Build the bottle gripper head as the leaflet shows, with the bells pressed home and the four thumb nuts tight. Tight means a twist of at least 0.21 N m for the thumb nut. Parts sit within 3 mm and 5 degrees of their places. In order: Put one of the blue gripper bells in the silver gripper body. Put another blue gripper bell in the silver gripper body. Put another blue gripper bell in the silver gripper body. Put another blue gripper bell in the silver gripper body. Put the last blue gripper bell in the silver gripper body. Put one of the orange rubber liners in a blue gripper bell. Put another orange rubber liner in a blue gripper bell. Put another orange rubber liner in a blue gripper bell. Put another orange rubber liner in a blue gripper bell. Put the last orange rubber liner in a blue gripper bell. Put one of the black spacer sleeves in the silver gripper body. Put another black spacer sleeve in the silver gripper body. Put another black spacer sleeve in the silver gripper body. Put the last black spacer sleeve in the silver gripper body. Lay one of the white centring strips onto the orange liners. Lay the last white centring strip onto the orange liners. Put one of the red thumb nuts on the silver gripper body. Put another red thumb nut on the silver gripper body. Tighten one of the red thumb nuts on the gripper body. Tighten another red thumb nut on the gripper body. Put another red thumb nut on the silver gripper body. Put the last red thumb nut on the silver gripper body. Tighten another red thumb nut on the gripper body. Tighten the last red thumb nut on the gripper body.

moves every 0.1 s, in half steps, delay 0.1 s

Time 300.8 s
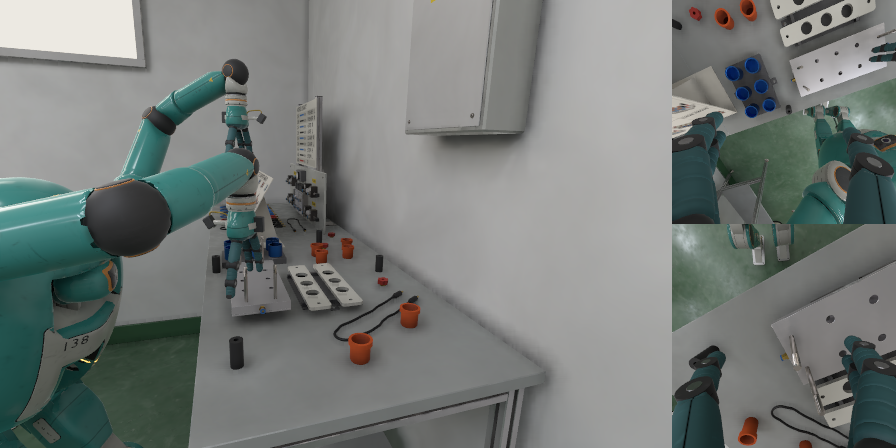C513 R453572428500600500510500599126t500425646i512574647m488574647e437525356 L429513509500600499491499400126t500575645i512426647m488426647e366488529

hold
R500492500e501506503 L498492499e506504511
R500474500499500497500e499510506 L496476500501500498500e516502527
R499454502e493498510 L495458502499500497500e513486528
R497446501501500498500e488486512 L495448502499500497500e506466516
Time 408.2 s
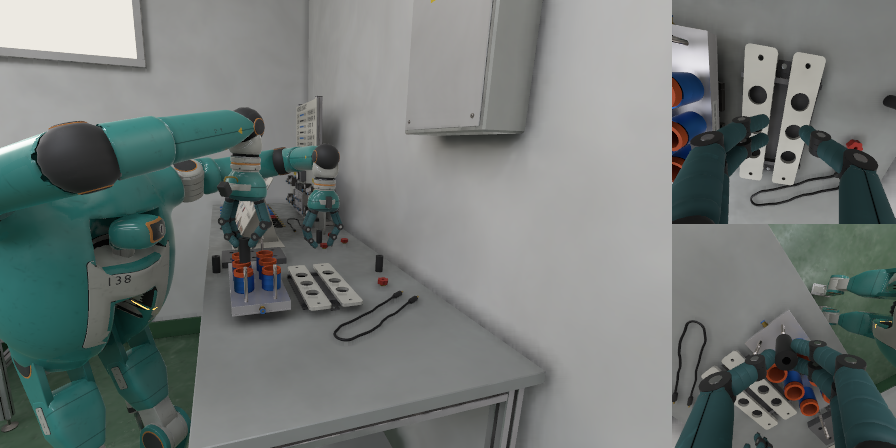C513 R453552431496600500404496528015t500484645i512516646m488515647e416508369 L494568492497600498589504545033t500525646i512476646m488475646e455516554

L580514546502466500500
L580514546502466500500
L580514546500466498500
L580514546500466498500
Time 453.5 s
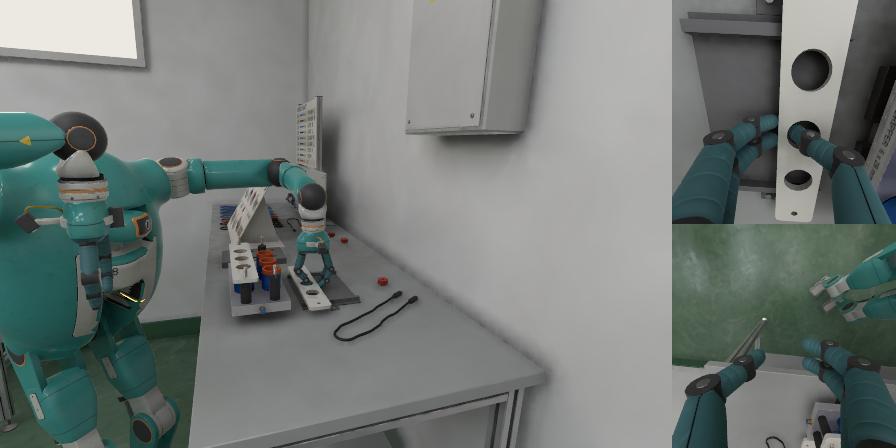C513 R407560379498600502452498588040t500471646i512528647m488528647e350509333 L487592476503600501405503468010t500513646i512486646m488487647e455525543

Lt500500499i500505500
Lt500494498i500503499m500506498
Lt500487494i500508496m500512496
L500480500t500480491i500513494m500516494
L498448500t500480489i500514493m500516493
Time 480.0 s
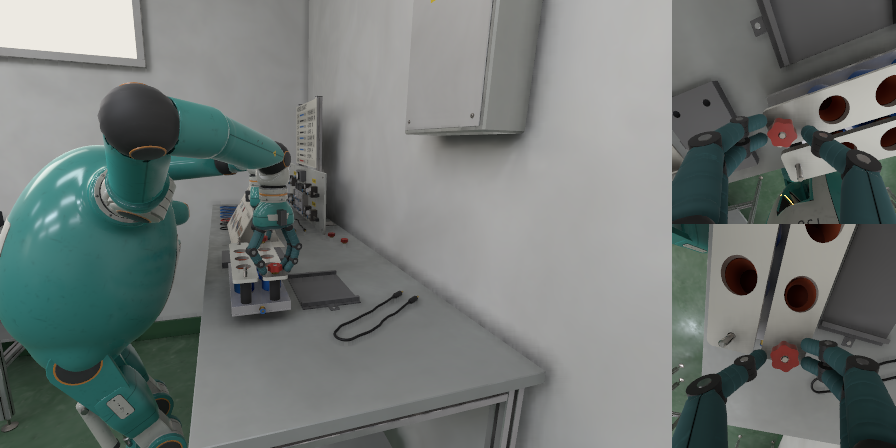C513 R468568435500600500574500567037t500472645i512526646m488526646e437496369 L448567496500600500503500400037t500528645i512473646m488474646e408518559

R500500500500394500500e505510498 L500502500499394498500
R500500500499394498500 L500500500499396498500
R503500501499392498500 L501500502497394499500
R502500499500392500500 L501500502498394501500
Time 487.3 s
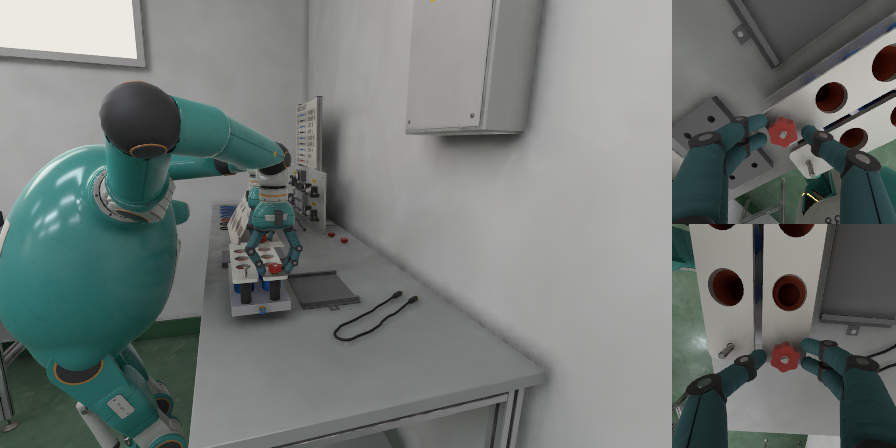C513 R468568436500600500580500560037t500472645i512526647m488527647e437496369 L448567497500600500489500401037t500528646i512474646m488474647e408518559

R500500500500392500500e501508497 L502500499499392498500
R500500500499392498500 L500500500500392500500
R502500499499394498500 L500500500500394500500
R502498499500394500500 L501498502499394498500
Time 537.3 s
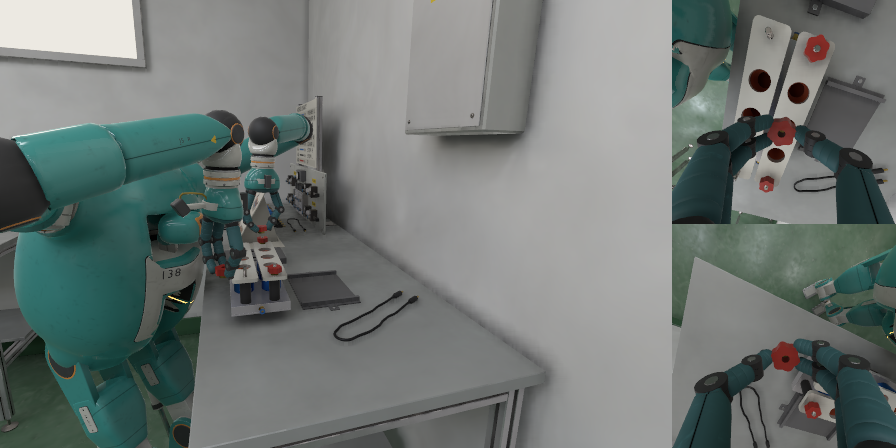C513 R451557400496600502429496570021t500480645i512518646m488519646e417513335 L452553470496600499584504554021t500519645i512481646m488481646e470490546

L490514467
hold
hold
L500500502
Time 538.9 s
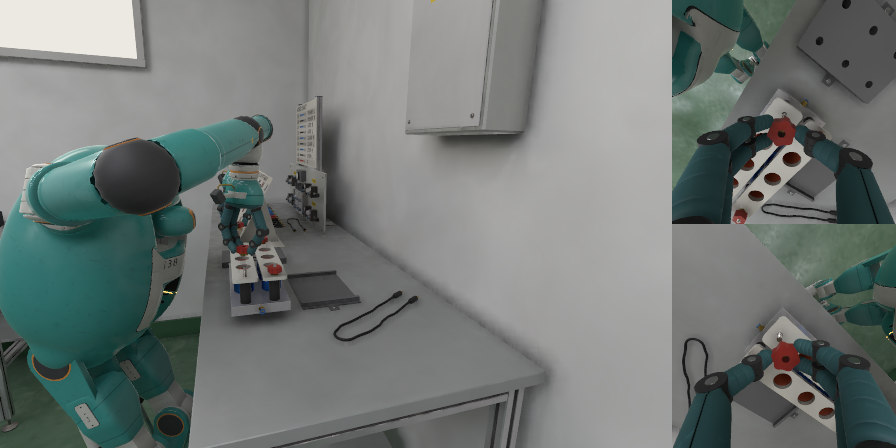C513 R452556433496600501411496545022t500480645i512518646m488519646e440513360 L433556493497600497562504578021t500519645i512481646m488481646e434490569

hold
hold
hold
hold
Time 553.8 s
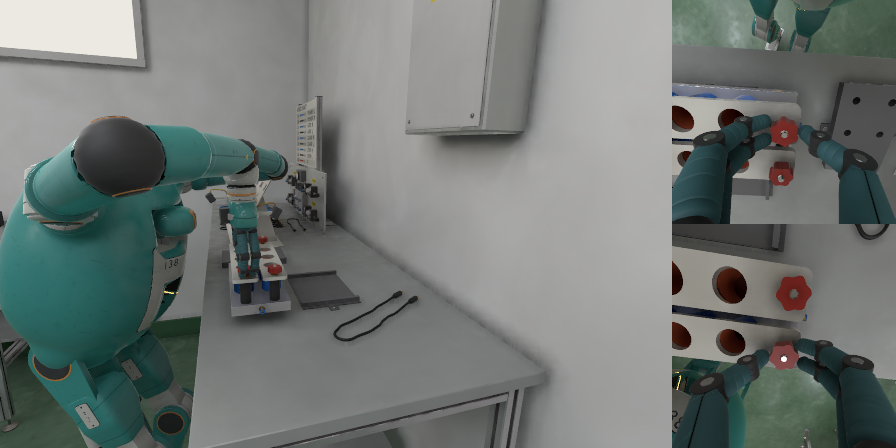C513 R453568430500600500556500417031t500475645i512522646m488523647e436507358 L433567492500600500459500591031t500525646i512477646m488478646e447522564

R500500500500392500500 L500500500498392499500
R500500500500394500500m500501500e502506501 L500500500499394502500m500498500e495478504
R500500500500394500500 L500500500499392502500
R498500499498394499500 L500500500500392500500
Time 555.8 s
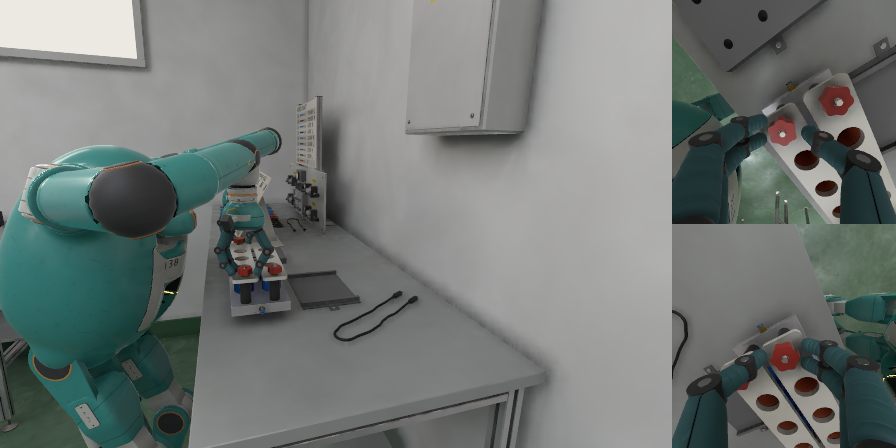C513 R453568430500600500400500493037t500473645i512526646m488526647e439520358 L433567492500600500600500491037t500528646i512474646m488474646e441499565

R501498503500394500500 L499500502498394499500
R500500500500394500500 L499500502498392499500e488476500
R500500500500392500500 L500500500500394500500
R500500500500400500500t500504500i500496500m500495500 L500500500499402502500t500495500i500503500m500504500
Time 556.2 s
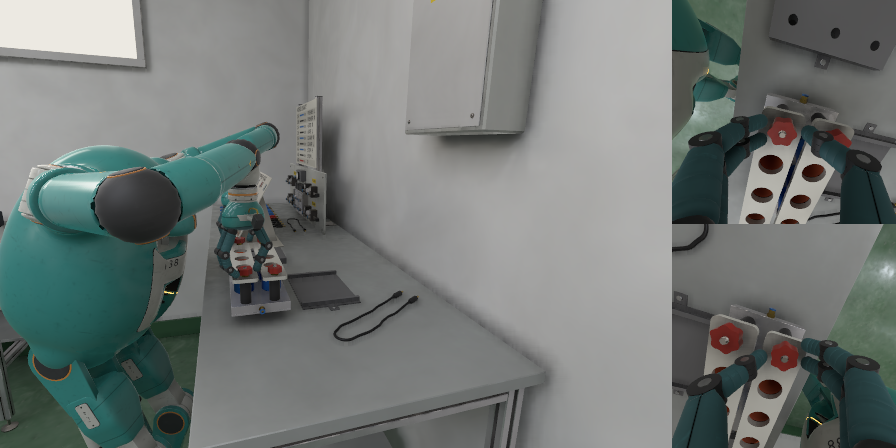C513 R453567430500600500437500422037t500473645i512526646m488526647e440522358 L433567492500600500575500566037t500528646i512474646m488474646e439494565

R500502500500440500500t500510500i500489500m500489500 L500500500499438502500t500489500i500510500m500511500
R500500500501480498500t500504499i500497499m500496499 Lt500495499i500503500m500503500
Rt500499500i500498500m500497500 Lt500497500i500501500m500502500
R498500499500500500500t500502499i500499500m500498499 L500500500500500500500t500496498i500502499m500503499
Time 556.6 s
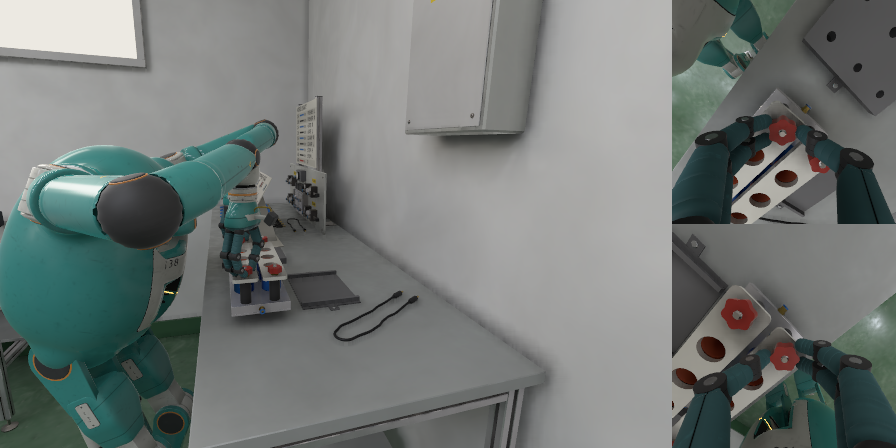C513 R453568431500600500460500408026t500477645i512520646m488521647e440523358 L433567492500600500554501584026t500522646i512478646m488479647e439494565

Rt500510498i500493499m500492498 Lt500488497i500508498m500509498
R500500500500508500500t500517495i500488497m500488496 L500500500500506500500t500482493i500513496m500514496
R500500500500546500500t500520493i500487496m500485495 L498500499500546500500t500481492i500514495m500514495
R500500500500586500500e498486499 L499500497500586500500t500487495i500510497m500509497e505510499
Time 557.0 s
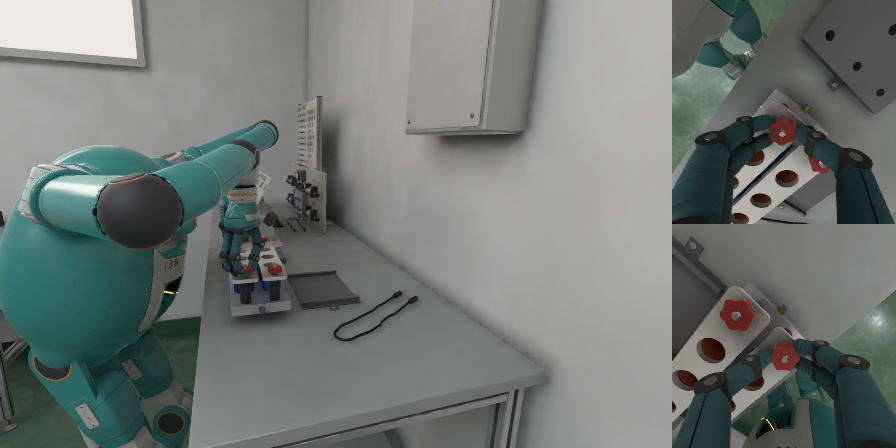C513 R453568431500600500454500411023t500479645i512518646m488519646e440523358 L434567492500600500559501580022t500520645i512479646m488481646e439494566

R500500500500604500500m500485495 L498500499501604498500i500510497m500509497
R499498497500606500500 L498500499501608498500t500488496m500508498
R499500497502606501500 L498500499502608501500m500508497
R500500500502608501500 L500500500502606501500t500486495i500511497m500509497
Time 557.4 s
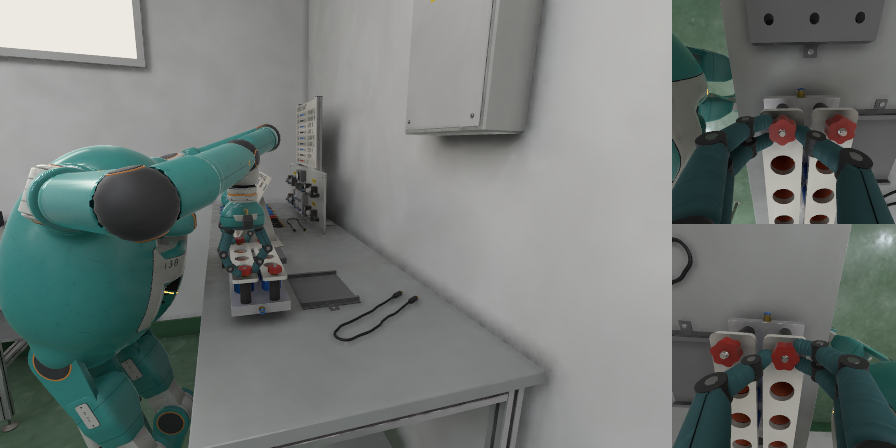C513 R453568430500600500405500469022t500480645i512518646m488519646e439521358 L434567492500600500599500515022t500520645i512480646m488481646e441497566

R500498500499608502500e497484498 L500500500500606500500t500484493i500512496m500511496e506514501
R500500500499606502500 L499500502500606500500t500486495i500511497m500510497
R498500499500606500500 L499500502500606500500t500484494i500512496m500511496
R498498499500606500500 L500500500500608500500t500482493i500514496m500513496
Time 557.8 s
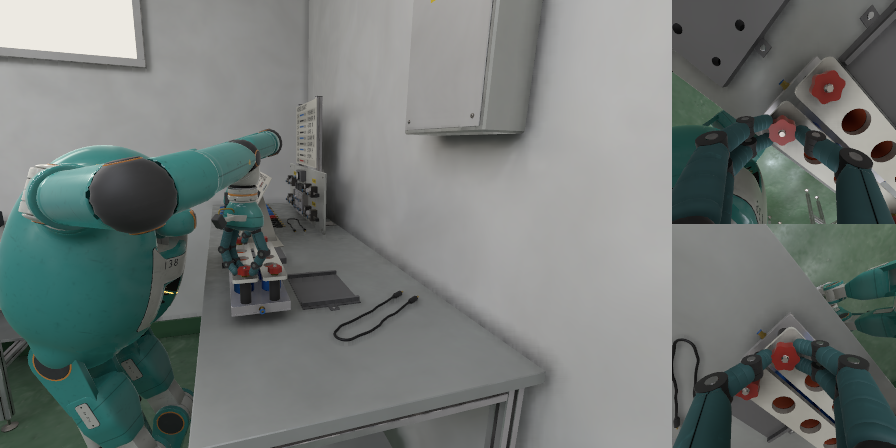C513 R453568430500600500418500557022t500480645i512518646m488519646e438518358 L433567492499600500572501431022t500520645i512480646m488481646e443503565

R500500500500606500500 L500500500501608498500e506514501
R500500500500608500500 L501500503501608498500
R500500500500608500500e497484498 L502500501500606500500
R500500500500608500500 L502500501500606500500
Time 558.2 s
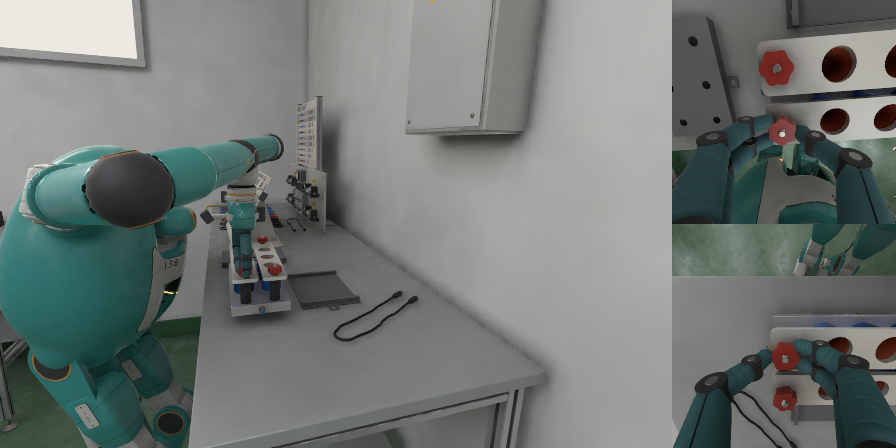C513 R453568430500600500475500597022t500480645i512518646m488519646e438516357 L433567492500600501509501400022t500519645i512480646m488482646e444505565

R500500500500608500500 L502500501500608500500
R500500500502608501500 L502500501500608500500e503516502
R500500500502606501500 L503500499500606500500
R500500500500606500500 L503500499498606499500
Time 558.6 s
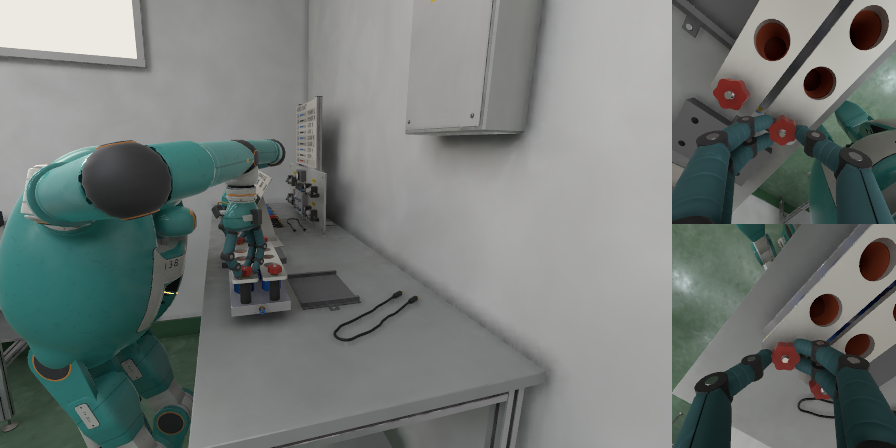C513 R452568430500600500554500584022t500480645i512518646m488519646e437514357 L433567492500600501433500425022t500519645i512480646m488482646e445510565

R500500500499606502500e498484503 L503500499498606499500
R501500498500608500500 L503500499500606500500
R501500498500608500500 L504500498500608500500
R501500498500606500500 L504500498500608500500e503516499
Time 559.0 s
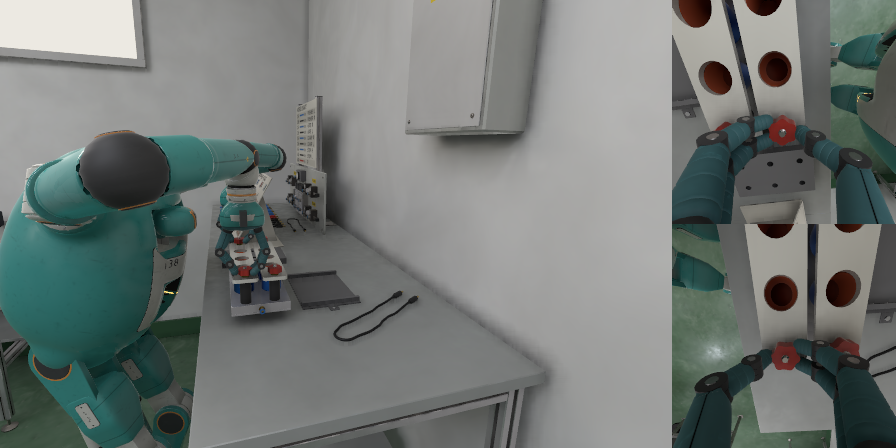C513 R452568431500600500598500519022t500480645i512518646m488519646e437511357 L433567493500600500400500497022t500519645i512480646m488482646e446515565

R501500498500608500500 L502500497500608500500
R501500498500608500500 L502500497500606500500
R501500498500608500500e497486501 L502500497500606500500
R501500498500608500500 L500500496500608500500
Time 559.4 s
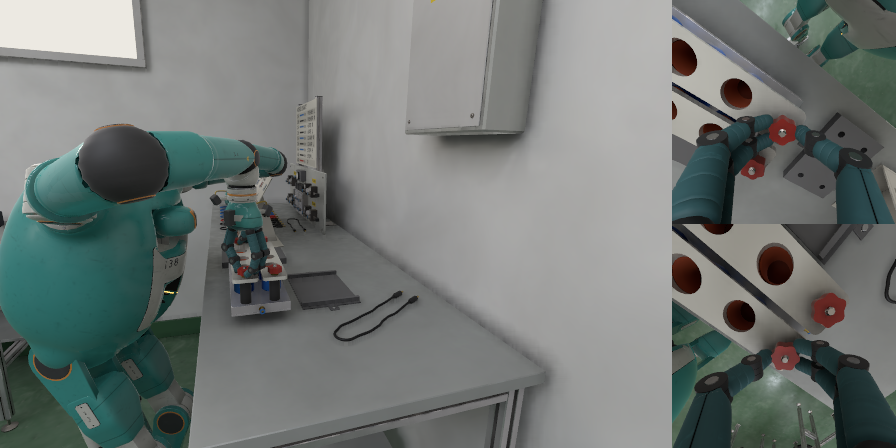C513 R452568431500600500575500434022t500480645i512518646m488519646e436508358 L433567493500600500437500577022t500520645i512480646m488482646e447520565

R501500498502608501500 L500500496500608500500e503516495
R501500498502598501500 L500500496500598500500
R501500498500562500500 L500500496500562500500
R499500497500522500500 L499500497499522502500
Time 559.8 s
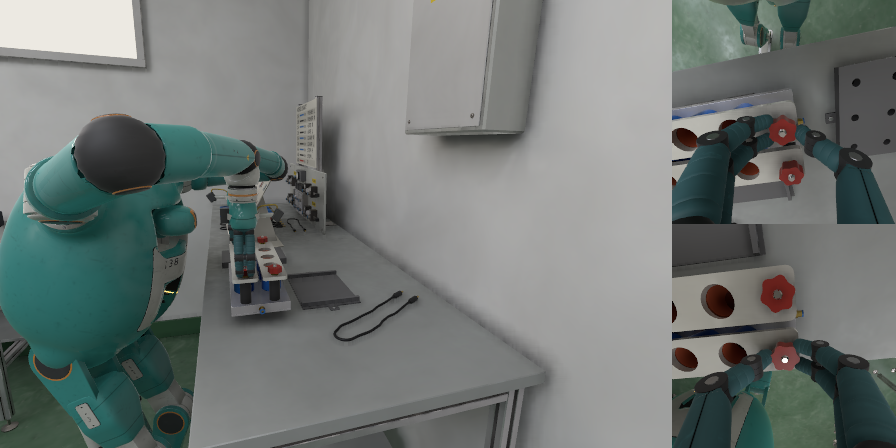C513 R453568431500600500520500402022t500480645i512518646m488519646e436506358 L433567493500600500496500600022t500520645i512480646m488482646e447523564

hold
L498500496500500500500
Rt500514495i500491497m500489496 Lt500488496i500509497m500507497
Rt500505499i500497499m500496499 Lt500496499i500503499m500503499
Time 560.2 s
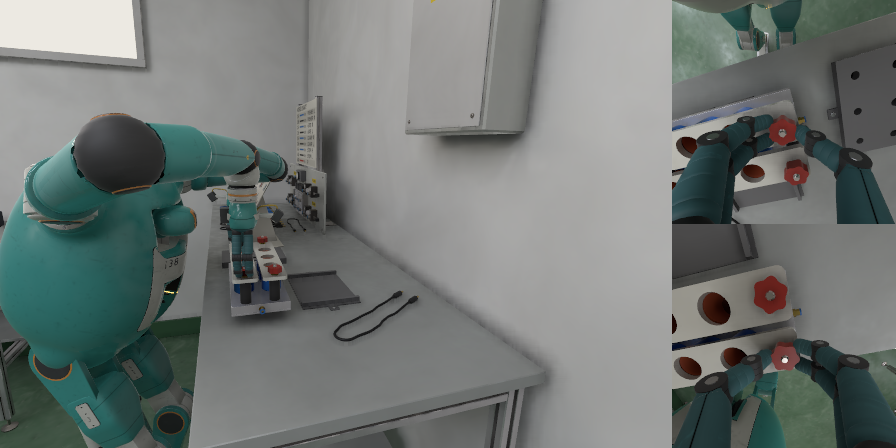C513 R453568431500600500515500401022t500480645i512518646m488519646e436506358 L433567493500600500501500600022t500520645i512480646m488482646e447524564

R498500499500500500500t500499500i500501500m500501500 Lt500501500i500499500m500499500
Rt500498500i500502500m500502500 Lt500502500i500498500m500498500
R500500500500492500500t500497499i500503500m500503500 L499500497500492500500t500502499i500496500m500497500
R500500500500454500500t500497500i500504500m500504500 L498500499500458500500t500503499i500495500m500496500
R500500500500416500500t500495500i500507500m500506500 L498500499500420500500t500505499m500494500
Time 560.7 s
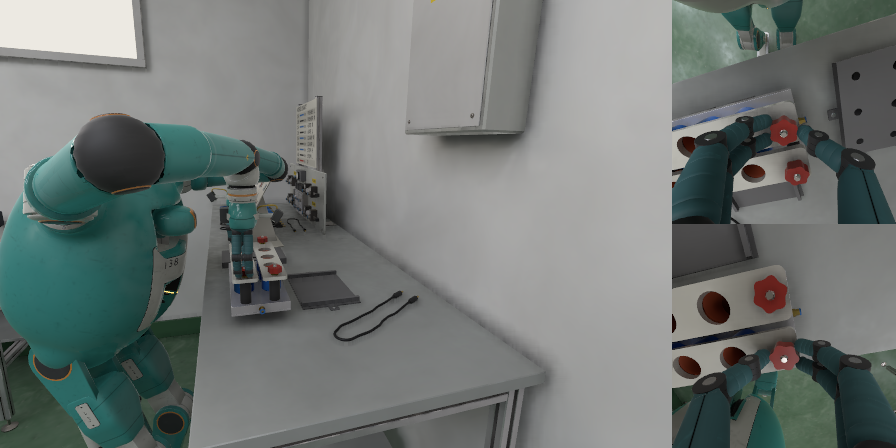C513 R453568431500600500517500401027t500476646i512520646m488521647e436506358 L433567492500600500499500600028t500523646i512478646m488480646e447523564

R499500502500400500500t500497500i500505500 L498500499500402500500t500504500i500497500e498478503
R499500502500396500500e503504502 L500500500500398500500
R498500499500396500500 L500500500500400500500
R499498497501396498500 L500500500500400500500m500499500
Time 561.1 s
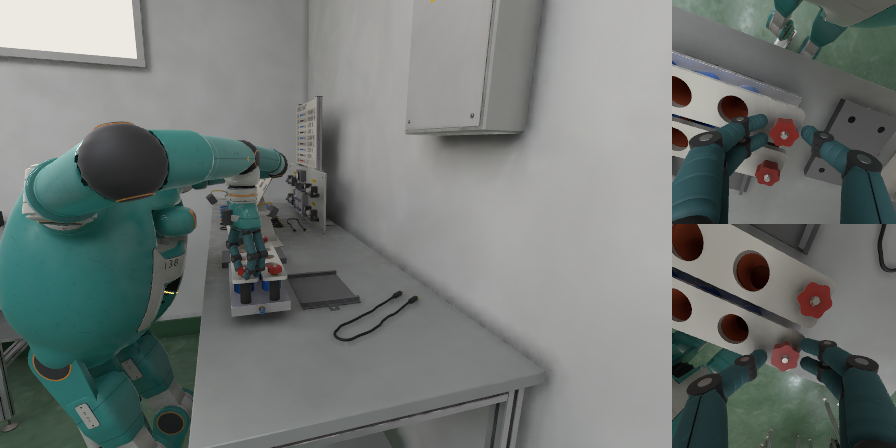C513 R452568431499600500583500444037t500473645i512526646m488526647e437508358 L433567492500600500429500570037t500528645i512474646m488474646e447519565

R501500498501396498500 L500500500498400499500t500499500e495480504
R500500500500394500500 L500500500498400499500
R500500500498396499500 L500500500500400500500
R501500498498396499500e500506500 L500500500499398502500e495478501
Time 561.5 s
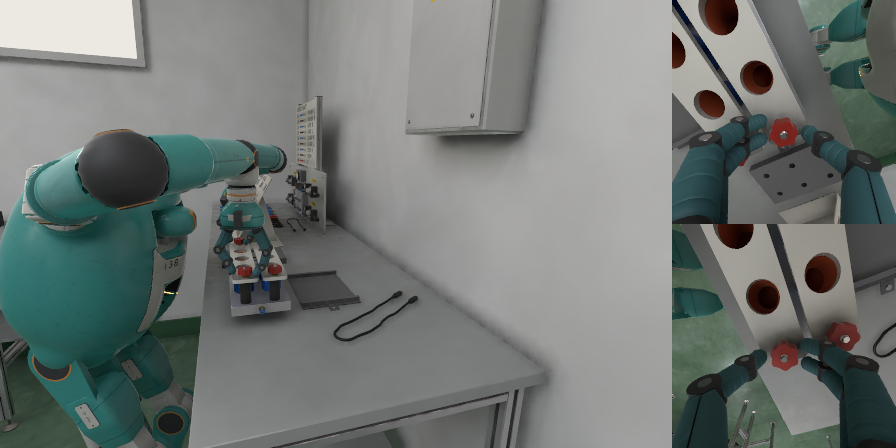C513 R452568431500600500599500511037t500473645i512526646m488526647e437511357 L433567492500600500401500512037t500527645i512474646m488474646e446516565

R500500500500396500500 L500500500499398502500
R500500500500396500500 L500498500500400500500
R500502500500394500500 L501500498500400500500
R503500499500396500500 L501500498500400500500e496480500
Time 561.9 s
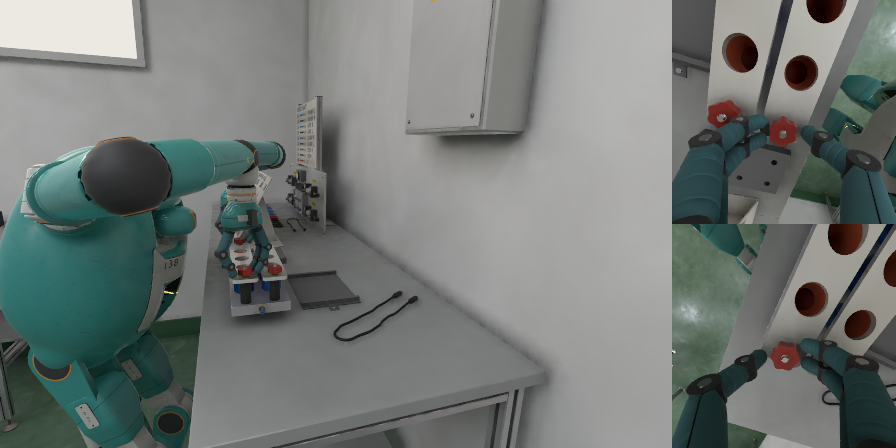C513 R452568430500600500554500584037t500473645i512526646m488526647e438514357 L433567492500600500427500432037t500527645i512474646m488474646e445511565

R502500501500396500500 L502500501500398500500
R500500500500396500500e502504501 L502500501500400500500
R500500500500394500500 L500500500500400500500
R500500500500396500500 L500500500500400500500e493478500
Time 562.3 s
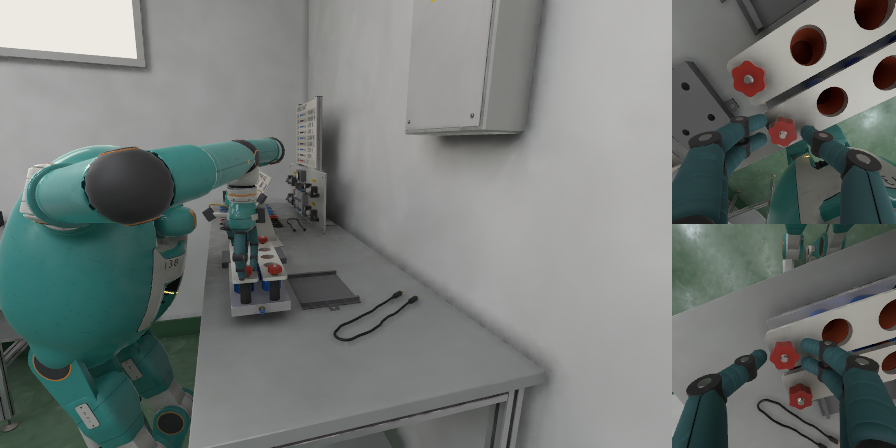C513 R453568430500600500487500599037t500473645i512526646m488526647e438515357 L433567492500600500485500401037t500527645i512474646m488474646e444508566

R500500500500396500500 L500500500500398500500
R500500500501396498500 L500500500500400500500
R500502500500396500500 L500500500500400500500
R502500501498396499500 L502498501500400500500e493478500
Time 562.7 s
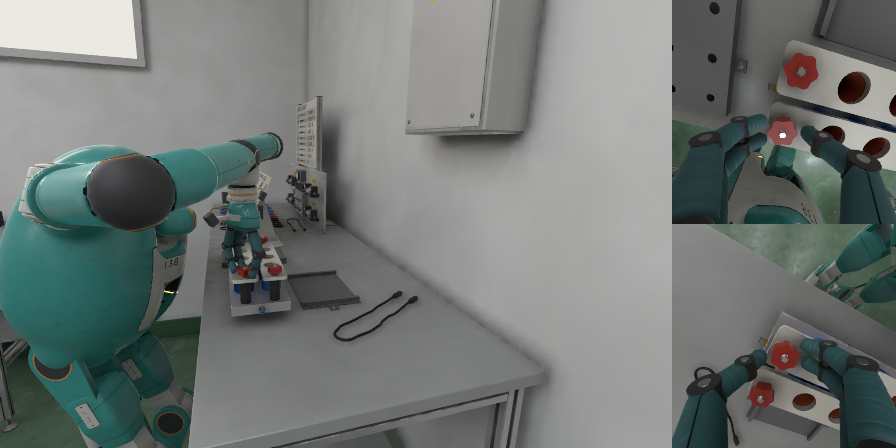C513 R453568430500600500415500553037t500473645i512526646m488526647e438519358 L433567492500600500565500424037t500527645i512474646m488474646e443503566

R502500501499394497500 L502500501500400500500
R500500500500396500500e502506501 L500500500500406500500
R499498502500396500500 L500500500500440500500
R499500502500396500500
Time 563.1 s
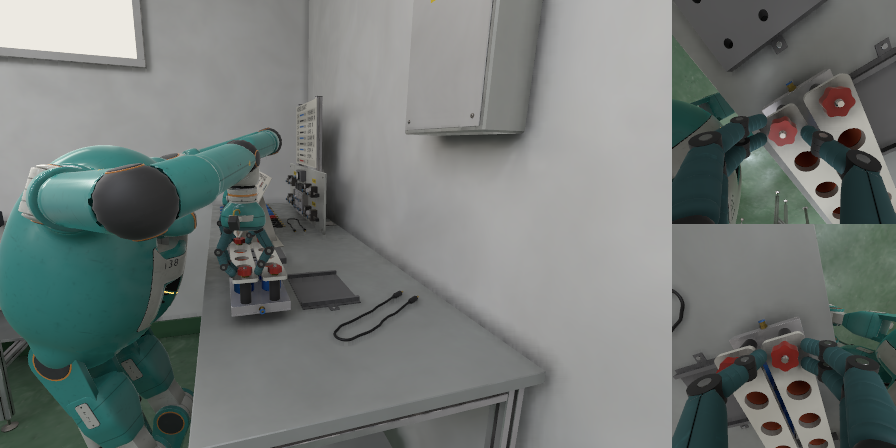C513 R453568430500600500403500476037t500473645i512526646m488526647e439520358 L433567492500600500599500485037t500527645i512474646m488474646e441499565

R500502500500396500500
R500500500500402500500t500504500i500496500m500496500 Lt500496500i500504500m500504500
R500500500500440500500t500508500i500493500m500492500 Lt500492500i500508500m500508500
R500500500500480500500t500505499i500497499m500496499 Lt500496499i500504499m500504499
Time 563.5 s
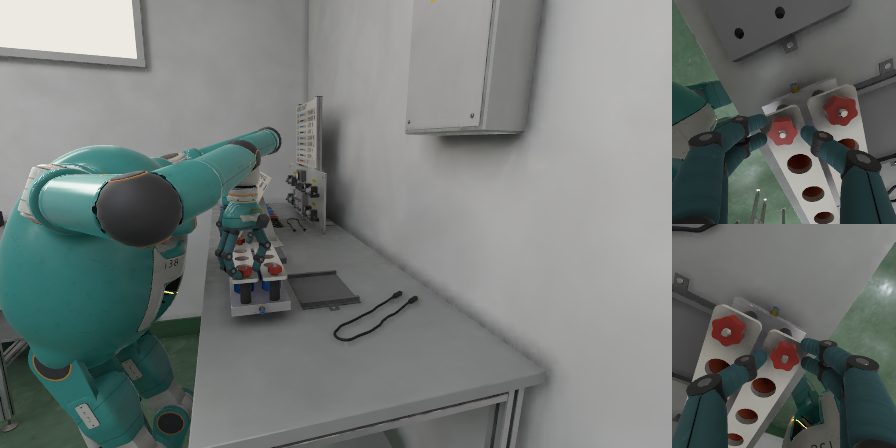C513 R453568431500600500439500421036t500473645i512525646m488526647e440523359 L433567492500600500599500488035t500526645i512474646m488474646e441500566

Rt500502500i500498500m500497500 Lt500498500i500502500m500502500
Rt500499500i500496500m500495500 Li500504500m500504500
R498500499500500500500m500496500 Lt500501501
R500500500500506500500m500500499e498490496 L500500500500506500500m500504500
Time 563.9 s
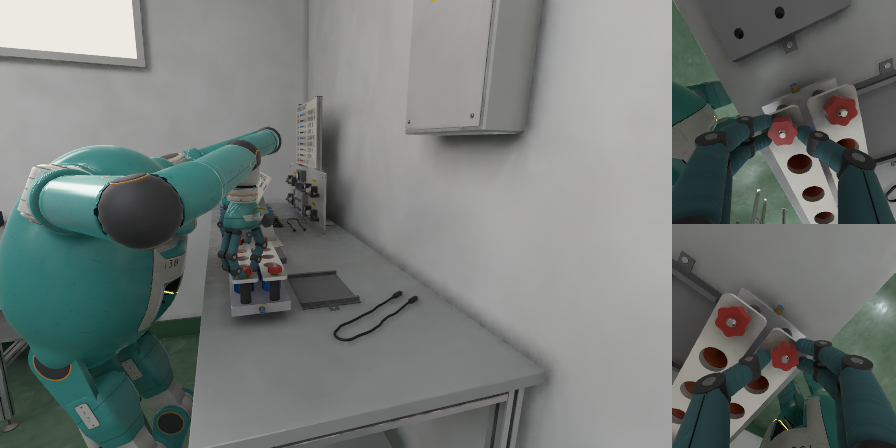C513 R453568431500600500447500415026t500477645i512520646m488520647e440523359 L433567492500600500599500488026t500522645i512480647m488480647e441500566

R500500500500542500500t500505499i500499500m500497499 L500500500500538500500t500494498i500503499m500503499
R502500501500582500500t500512496i500494498m500492497 L500500500500574500500t500487496i500508497m500508497
R502500501500598500500t500518494i500489496m500486496 L501500498500590500500t500481493i500513495m500512495e505512499
R500500500500602500500t500517493i500487495m500486495 L500500500500592500500t500483493m500512495
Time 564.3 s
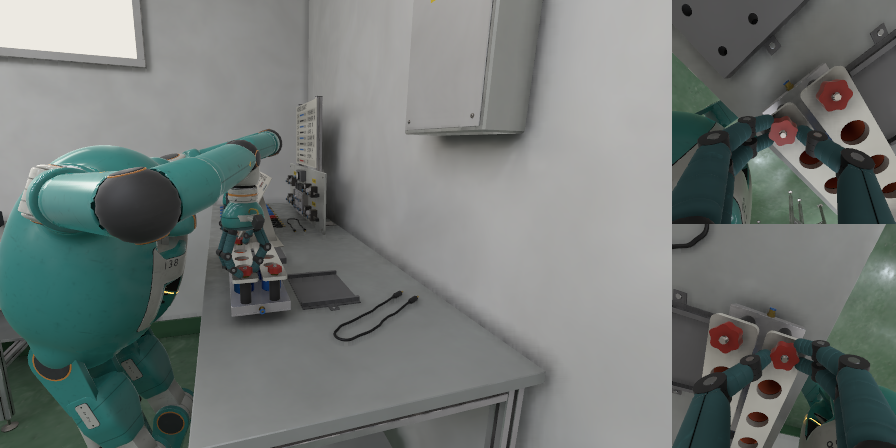C513 R453568431500600500417500444023t500479645i512519646m488519646e440521358 L433567492499600500588501452022t500521645i512481646m488482646e442501566

R498500499500602500500i500486495m500485495 L500500500498594499500t500483493i500514495m500514495
R500500500500602500500 L500500500500594500500
R500498500500600500500t500517493 L500498500500592500500e504510498
R501498498500600500500e495484497 L500498500500592500500
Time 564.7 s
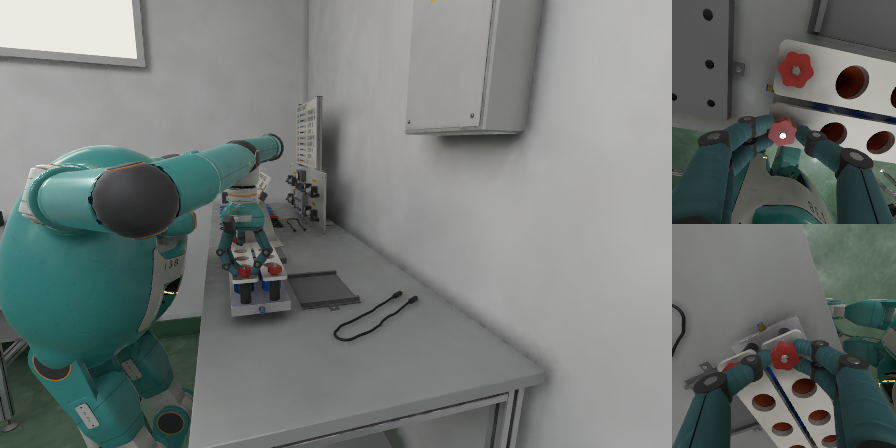C513 R453568431500600500402500518021t500480645i512518646m488518646e439520358 L433567492500600500535500407021t500520645i512481646m488482646e443505566

R500500500500602500500 L500500500500592500500
R500500500500602500500 L500500500500592500500
R500500500500600500500 L500498500500592500500
R500500500500600500500 L500500500498586499500
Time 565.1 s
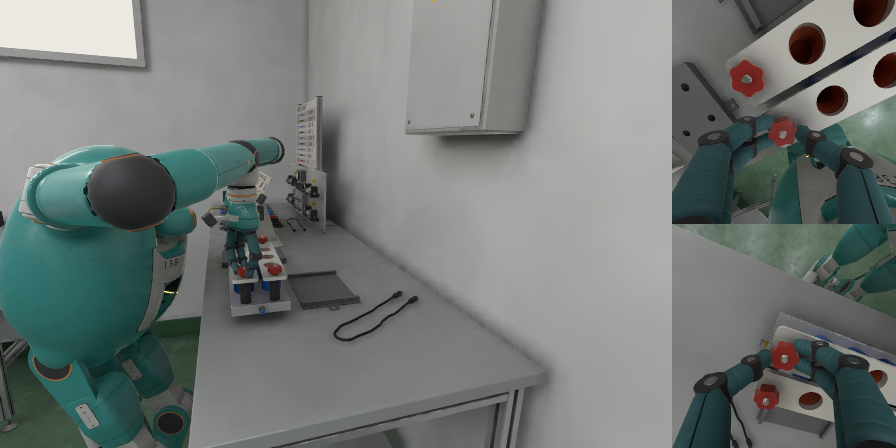C513 R453568430500600500442500581021t500480645i512518646m488518646e438517358 L433567492500600500466500406021t500520645i512481646m488482646e444508565

R500500500500600500500e497484498 L501500498498554499500
R500500500500602500500
R500498500502602501500 L501498498500502500500
R500500500502602501500
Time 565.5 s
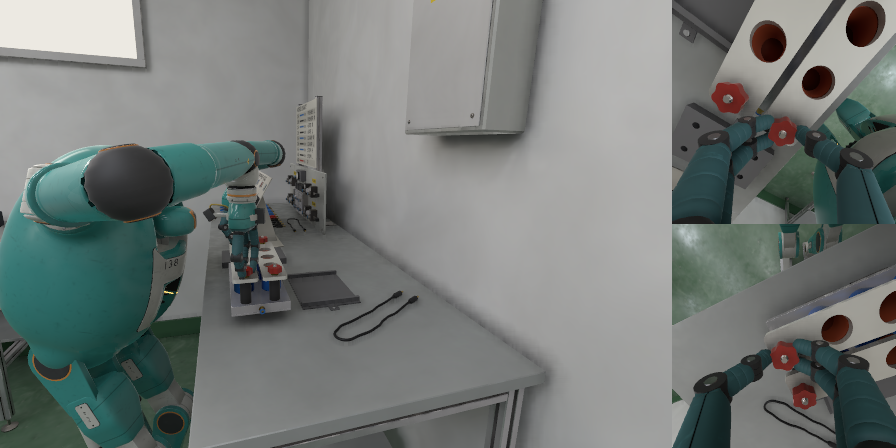C513 R453568430500600500515500599021t500480645i512518646m488518646e438515358 L433567492500600500438500422021t500520645i512481646m488482646e445511566

R500500500500602500500
R500498500500594500500
R500500500500558500500
R500500500500520500500
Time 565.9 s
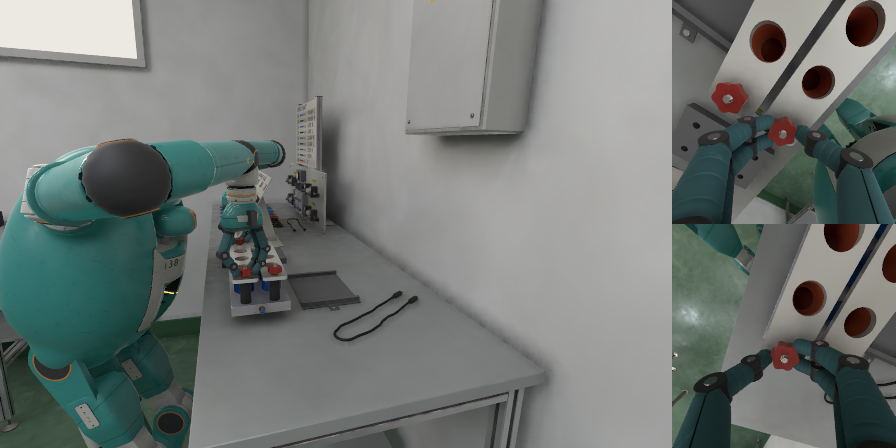C513 R452568430500600500577500564021t500480645i512518646m488518646e437513357 L433567492500600500438500422021t500520645i512481646m488482646e445511566

hold
hold
R500498500500526500500t500520492i500485494m500483494e499492502 L501498498500526500500t500480492i500517494m500516494
R500498500502552501500t500524489i500481492m500480492 L501498498500550500500t500475489i500520492m500520492
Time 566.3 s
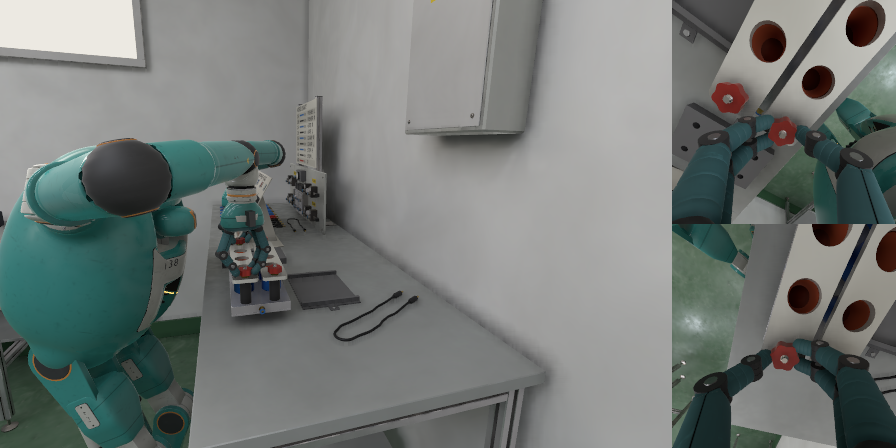C513 R452568430500600500579500561021t500480645i512518646m488518646e437513357 L433567492500600500436500424021t500520645i512481646m488482646e445511566

R500500500502560501500t500525488m500479491 L501500498500560500500t500475488i500521492m500521492
R500500500500562500500i500480492 L501498498500560500500e502506501
R500498500499562502500t500525488 L501498498500560500500
R500498500500562500500 L501498498500562500500
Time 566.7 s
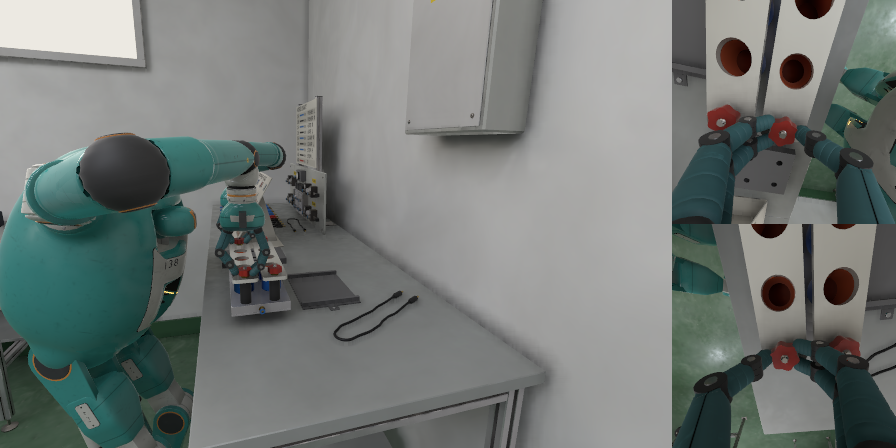C513 R452568431500600500599500513021t500480645i512517646m488517646e437511358 L433567492500600500406500465020t500520645i512482646m488483646e445513565

R500498500500560500500 L501498498500562500500
R500498500500560500500e497488501 L501498498500562500500
R500498500500562500500 L501498498500560500500
R500498500500562500500 L501498498500562500500
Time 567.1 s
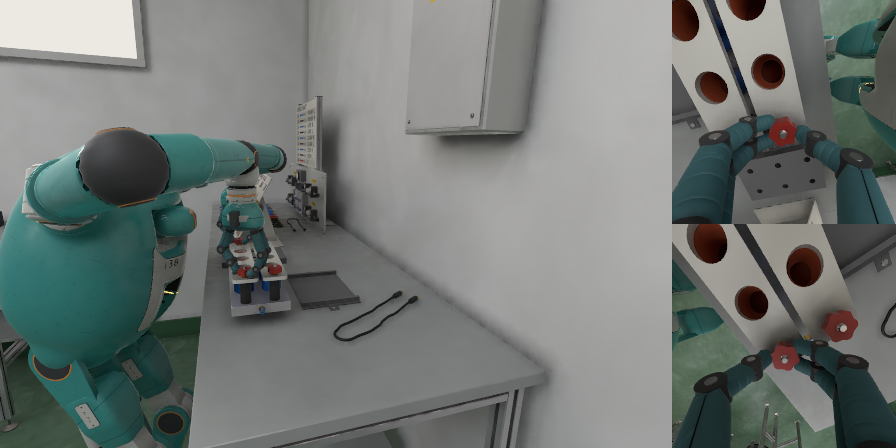C513 R452568431500600500596500473021t500480645i512517646m488517646e437510358 L433567492500600500400500505020t500520645i512482646m488483646e446515565

R500498500502562501500 L501498498500562500500e502506501
R500498500502556501500 L501498498500556500500
R500498500500536500500 L501498498500536500500
hold
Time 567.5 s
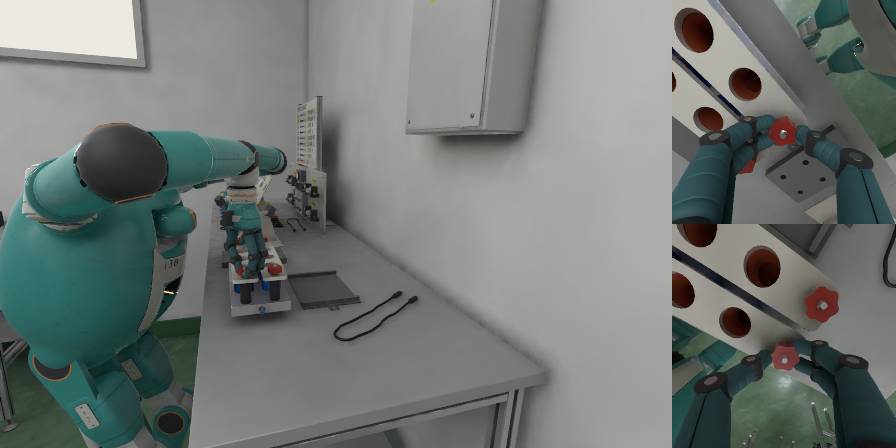C513 R453568431500600500577500436021t500480645i512517646m488518646e436509358 L433567492500600500411500546020t500520645i512482646m488483646e446517565

hold
hold
hold
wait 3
R498496499500516500500 L499498497500522500500
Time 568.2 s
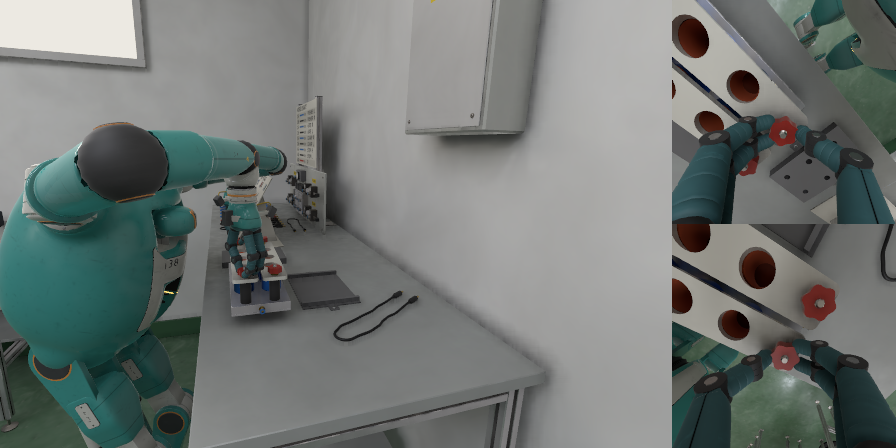C513 R453568431500600500576500435021t500480645i512517646m488518646e436509358 L433567492500600500412500548020t500520645i512482646m488483646e446518565

R498496499500532500500 L499498497500544500500
R500498500500538500500 L501498498500552500500
R500496500500536500500 L499498497500550500500
R498496499502522501500 L499498497500532500500
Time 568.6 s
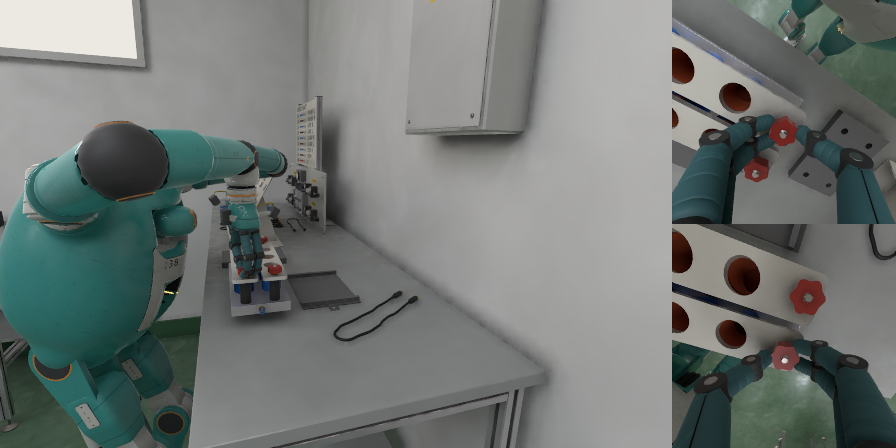C513 R453568431500600500560500420021t500480645i512517646m488518646e436508358 L433567493500600500430500572021t500520645i512482646m488483646e447519565

hold
hold
Rt500519492i500485494m500483493 Lt500480492i500516494m500514495
R498498499500504500500t500507498i500495498m500494498 Lt500493498i500506499m500505499
Rt500499500i500501500m500501500 Lt500501500i500499500m500499500
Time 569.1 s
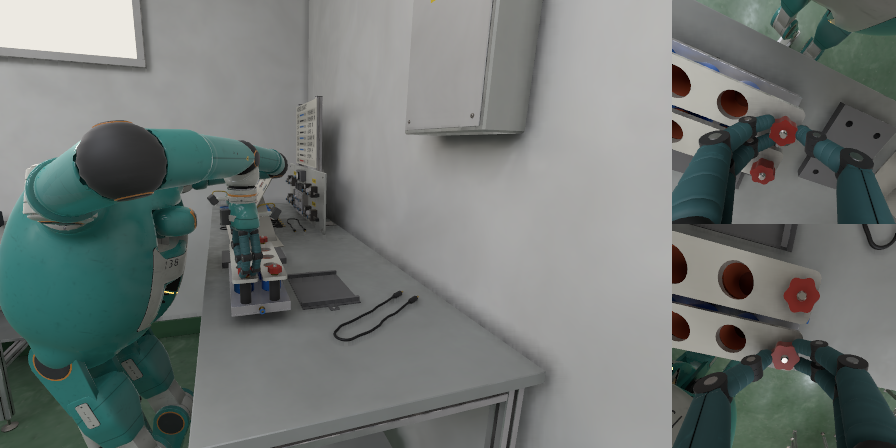C513 R453568431500600500555500417021t500480645i512517646m488518646e436508358 L433567493500600500437500578021t500520645i512482646m488483646e447520565

R498494499t500498500i500502500m500502500 L499496497t500502500i500498500m500498500
R501474498500500500500t500497500i500503500m500503500 L501478498t500502500i500497500m500497500
R504450493t500500499i500499500m500499500e488470500 L506452501t500498500i500500499m500501500
R509428477t500496500i500506500m500505500 L513428505t500503500i500495500m500495500
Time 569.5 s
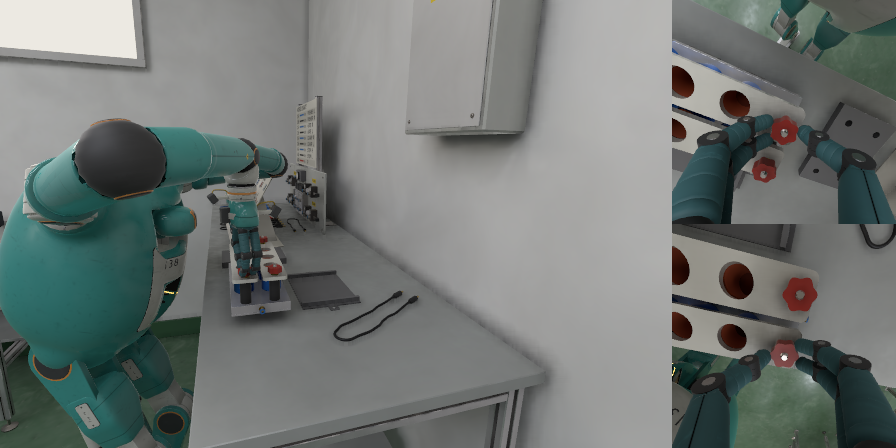C513 R453566430500600500555500416027t500477645i512520646m488520646e436507357 L433565492500600500437500578027t500524646i512480647m488481647e447519564

R513420459t500487500i500515500m500514500 L523416509t500512500i500487500m500486500e486444508
R517420445t500485500i500517500m500517500 L532412510t500516500i500483500m500482500e476426513
R516430438t500489500i500513500 L536416510e478438510
R513444447 L530434509m500492500e486460501
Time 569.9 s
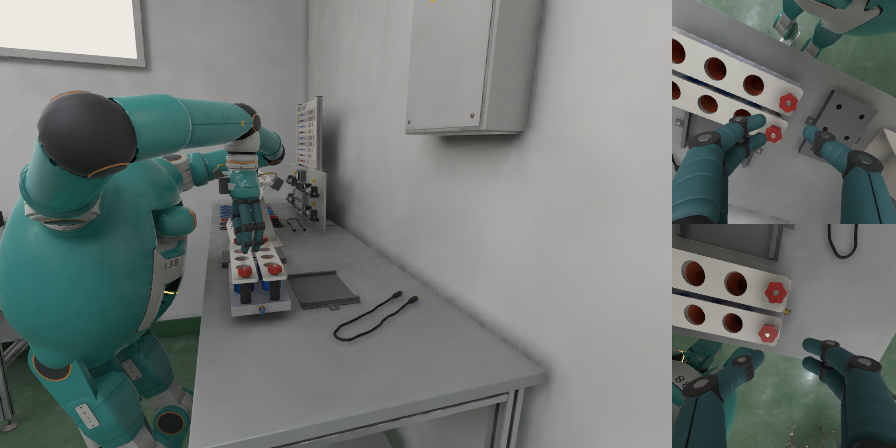C513 R455549422500600501554501416048t500467645i512531646m488531647e429500353 L438548494500600500438500578046t500533646i512469647m488470647e444507566

R510464464 L519458507i500497500e489472503
R506480482 L511478504e492480502
hold
hold
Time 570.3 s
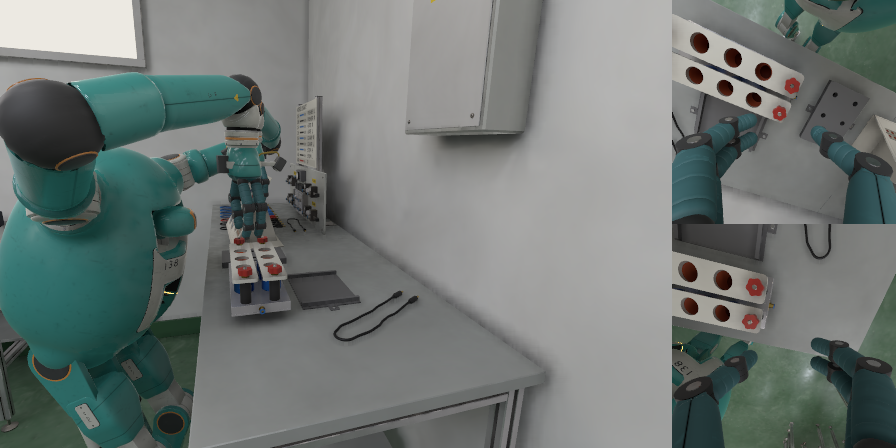C513 R458540414500600501555501416059t500462645i512537646m488537646e423498349 L443537495500600500438500578059t500539646i512463646m488462647e441500567

Rt500499500
hold
hold
R500502500
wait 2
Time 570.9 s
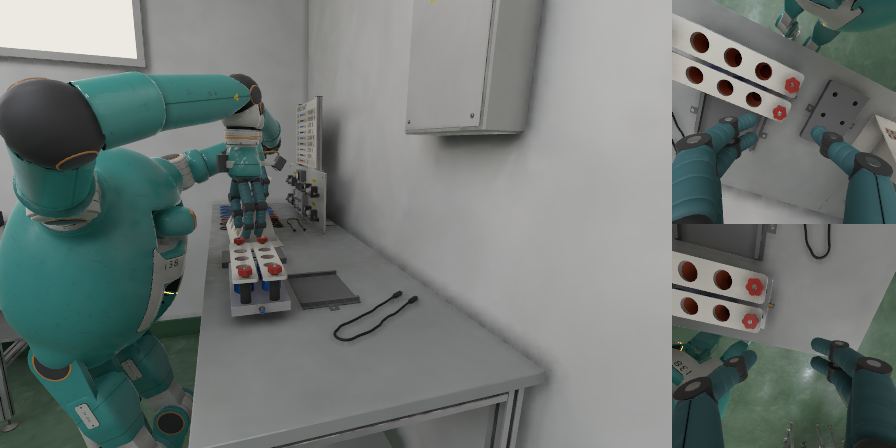C513 R458540414500600500555500416060t500461645i512537646m488537646e423498349 L443537495500600500438500578059t500539646i512462646m488462647e441500567

hold
hold
hold
hold
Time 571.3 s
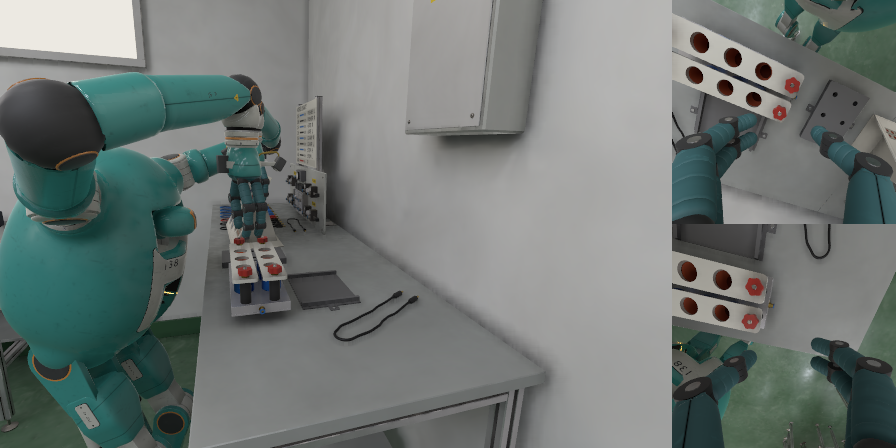C513 R458541414500600500555500416060t500461645i512537646m488537646e423498349 L443537495500600500438500578059t500539646i512462646m488462647e441500567

hold
hold
hold
